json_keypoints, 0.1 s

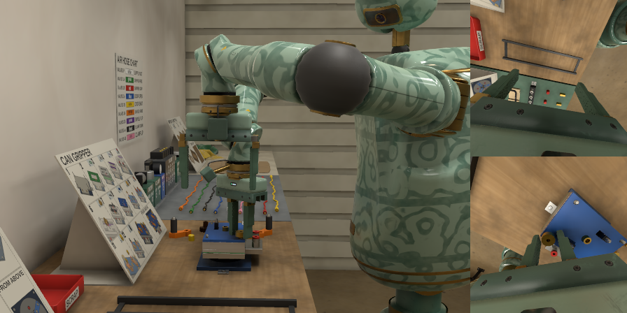R 398 45 89, 1 0 -100, 77 -63 0, 32. L 423 254 233, 1 1 -100, -100 -3 -1, 108. Base. Camera 324 1140 384, 8 -99 -12, -100 -8 0
{"right": {"points": [397.0, 45.0, 209.3, 377.9, 61.7, 89.2, 418.0, 29.0, 89.4]}, "left": {"points": [421.5, 252.4, 352.7, 358.8, 252.0, 232.0, 486.5, 256.3, 233.4]}, "base": [0.0, 0.0, 0.000]}

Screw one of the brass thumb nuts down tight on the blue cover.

{"right": {"points": [396.9, 44.9, 208.5, 377.7, 61.8, 88.5, 417.7, 29.1, 88.6]}, "left": {"points": [421.6, 252.2, 352.7, 358.9, 251.8, 232.1, 486.6, 256.1, 233.4]}}
